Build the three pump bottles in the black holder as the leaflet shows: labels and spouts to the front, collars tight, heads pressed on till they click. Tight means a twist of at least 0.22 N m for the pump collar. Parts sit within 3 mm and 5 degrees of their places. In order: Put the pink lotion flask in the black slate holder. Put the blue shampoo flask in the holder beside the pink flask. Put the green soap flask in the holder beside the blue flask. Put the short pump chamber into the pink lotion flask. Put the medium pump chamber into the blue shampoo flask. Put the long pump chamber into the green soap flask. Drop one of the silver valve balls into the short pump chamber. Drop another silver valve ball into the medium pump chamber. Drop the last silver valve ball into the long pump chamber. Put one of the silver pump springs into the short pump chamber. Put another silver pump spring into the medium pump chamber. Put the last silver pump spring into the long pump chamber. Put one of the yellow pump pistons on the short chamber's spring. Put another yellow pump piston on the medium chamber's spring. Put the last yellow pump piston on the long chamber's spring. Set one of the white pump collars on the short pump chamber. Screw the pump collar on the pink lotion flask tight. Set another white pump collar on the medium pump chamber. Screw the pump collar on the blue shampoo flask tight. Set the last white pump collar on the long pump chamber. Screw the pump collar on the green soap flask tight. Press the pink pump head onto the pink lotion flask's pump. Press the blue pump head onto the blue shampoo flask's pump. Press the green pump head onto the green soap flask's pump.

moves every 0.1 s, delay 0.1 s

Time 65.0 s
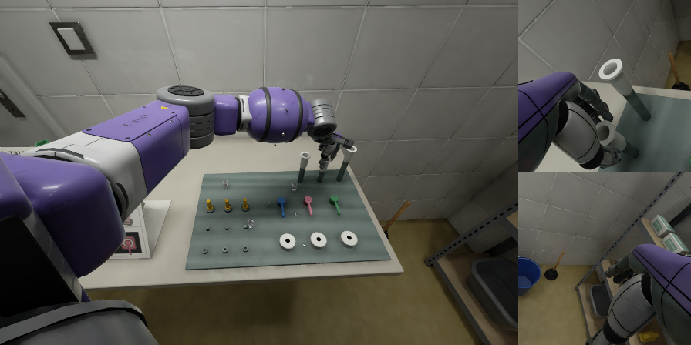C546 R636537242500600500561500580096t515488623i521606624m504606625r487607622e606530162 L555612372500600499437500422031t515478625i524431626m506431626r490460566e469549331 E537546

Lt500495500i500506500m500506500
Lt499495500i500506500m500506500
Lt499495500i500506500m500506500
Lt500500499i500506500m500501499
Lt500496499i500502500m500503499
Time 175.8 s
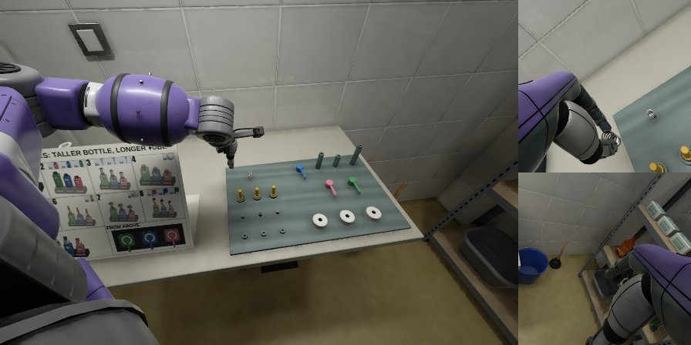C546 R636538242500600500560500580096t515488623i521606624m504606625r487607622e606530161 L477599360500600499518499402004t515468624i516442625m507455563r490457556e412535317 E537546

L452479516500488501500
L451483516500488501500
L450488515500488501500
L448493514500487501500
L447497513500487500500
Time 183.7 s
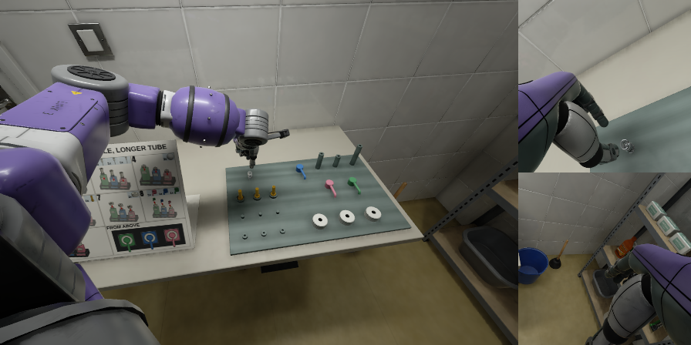C546 R636538242500600500561500580096t515488623i521606624m504606625r487607622e606530162 L493616375501600500532500405014t515473624i515432625m506457574r490460566e434540328 E537546

L501500500
hold
L500505500
L499516501500500501500
L499523502
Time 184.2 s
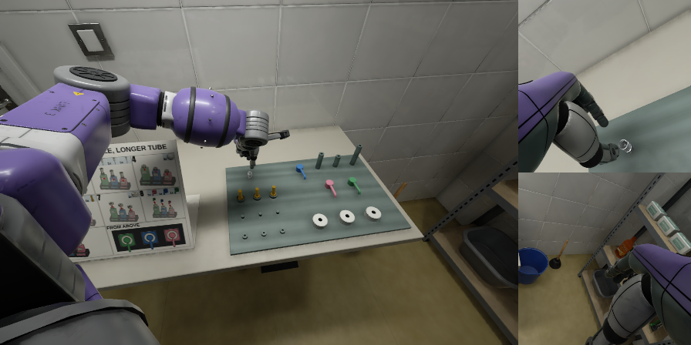C546 R636538242500600500561500580096t515488623i521606624m504606625r487607622e606530162 L493617376500600500532500405014t515473624i515432625m506457574r490460566e434541329 E537546

L499526502e508508501
L500522501501500500500e507506501
L500516500
L500511499
L500507500
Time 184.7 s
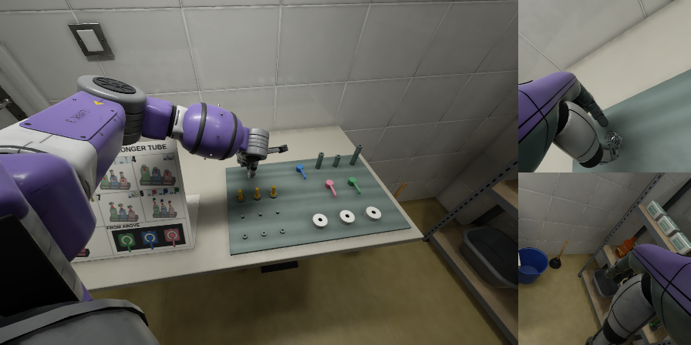C546 R636538242500600500561500580096t515488623i521606624m504606625r487607622e606530161 L493628376499600500532500405014t515473624i515432625m506457574r490460566e438545329 E537546

L499505500t500496500i500503500
L499503500
Lt500496500i500503500
Lt500496500i500503500
Li500503500
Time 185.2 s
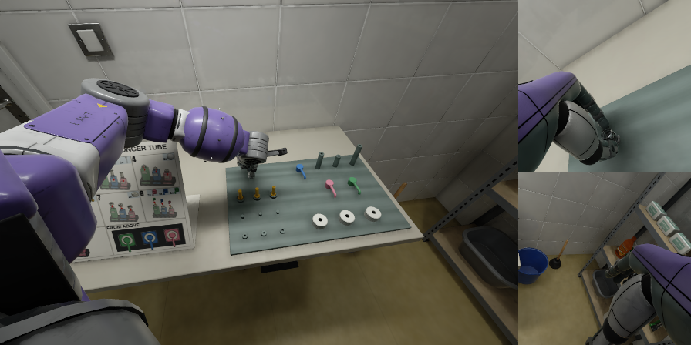C546 R636538242500600500561500580096t515488623i521606624m504606625r487607622e606530161 L493631376500600500532500405008t515469624i515435625m506457574r490460566e438546329 E537546

Lt500496500i500503500
Lt500496500i500504500
Lt500496500
Lt500499500i500501500
Lt501495498i501505498m500500498r500500498
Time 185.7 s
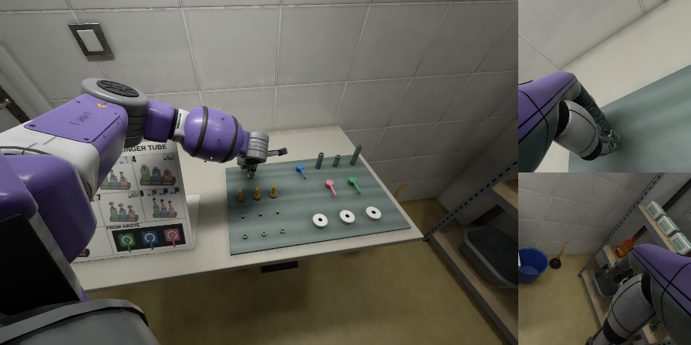C546 R636538242500600500561500580096t515488623i521606624m504606625r487607622e606530162 L493630376500600500532500405003t515466625i515438625m506457574r490460566e438546329 E537546

Lt501492497i501507497m500500497r500500497
L500496500i501507498m500500497r500500497
L500488500t501492497i501507498m500500497r500500497
L500483500t501492498m500500497r500500497
L501484500i501508498m500500497r500500497
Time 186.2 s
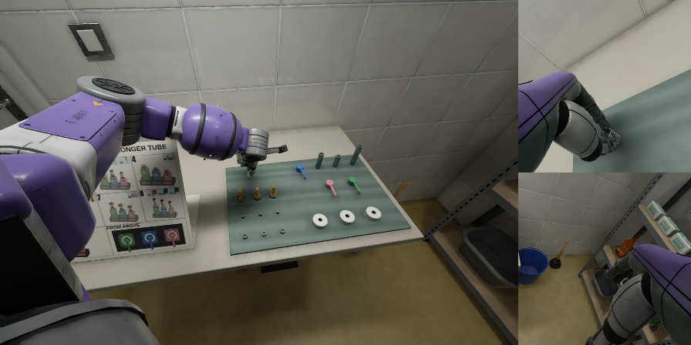C546 R636538242500600500561500580096t515488623i521606624m504606625r487607622e606530161 L492627376500600500532501405002t515464624i516439625m506456570r490460562e438545329 E537546

L501489500m500500497r500500497
L500494501
Lm500500497r500499497
hold
Lm500500497
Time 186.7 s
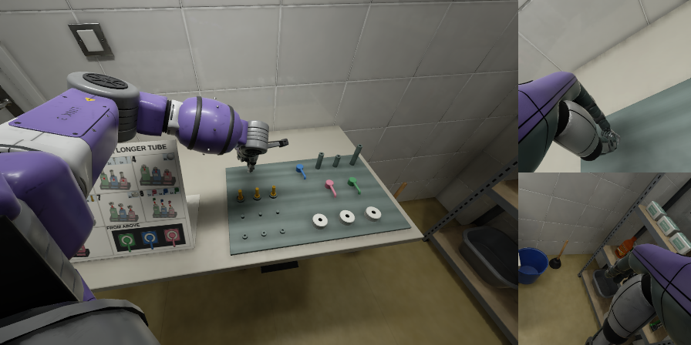C546 R636538242500600500561500580096t515488623i521606624m504606625r487607622e606530161 L493623376500600500532501405002t515465624i515439625m507456566r490459557e436543329 E537546

Lr500499499
hold
L500501499m500499499r500498499
hold
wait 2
L488488500500499500500
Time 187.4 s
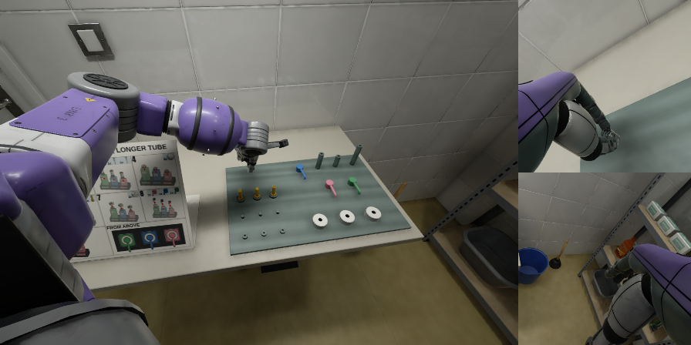C546 R636538242500600500561500580096t515488623i521606624m504606625r487607622e606530161 L493623376500600500532500405002t515464624i515439625m507455563r490456555e436543329 E537546

L474476500500498500500
L462471499500497500500
L457472499499496500500
L453471499499494500500
L453470499500493500500
